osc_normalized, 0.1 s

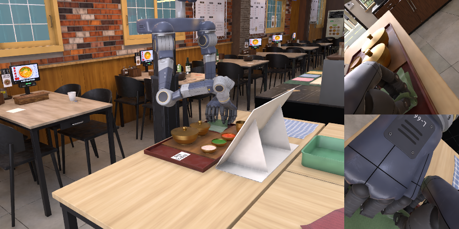R 413 -110 35, 0 -17 -98, -1 98 -17, 0, tips 17 45 121, 21 58 125, 4 56 124, -12 52 121, -28 55 109. L 324 -112 34, 0 -18 -98, 0 98 -18, 0, tips 18 -45 122, 24 -58 126, 5 -55 125, -13 -51 122, -27 -52 109. Base. Camera 1225 -1452 547, -64 72 -28, 75 66 -4

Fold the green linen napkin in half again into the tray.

[0.003, 0.006, 0.006, 0.000, 0.000, 0.000, 1.00, -0.009, -0.060, 0.033, 0.000, 0.042, 0.017, -0.002, 0.030, 0.012, 0.000, 0.032, 0.006, -0.001, 0.022, 0.006, 0.000, 0.000, 0.000, 0.000, 0.000, 0.000, 1.00, -0.006, 0.063, 0.038, 0.004, -0.046, 0.017, -0.001, -0.038, 0.009, 0.000, -0.034, 0.001, -0.007, -0.032, 0.006, 0.000, 0.000, 0.000]
